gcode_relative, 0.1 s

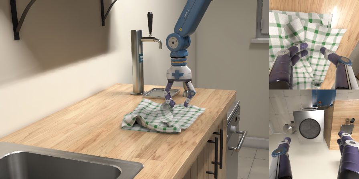R 533 -233 1334, 0 0 -100, 0 100 0, 126, tips 0 -75 146, 12 74 147, -12 74 147. L 494 389 950, -1 0 -100, -99 -11 1, 33, tips 0 25 144, 12 -25 146, -12 -25 146. Camera 76 1709 1340, 40 -88 -23, -91 -41 -4

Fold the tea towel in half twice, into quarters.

T2 G91 G1 X-0.4 Y-0.2 Z-5.8 A0.1 B-0.1 C-0.4 S23.0
T2 M100 (thumb) 0.0 -2.1 -0.1
T2 M100 (index) 0.0 1.7 0.0
T2 M100 (middle) 0.0 1.0 0.0
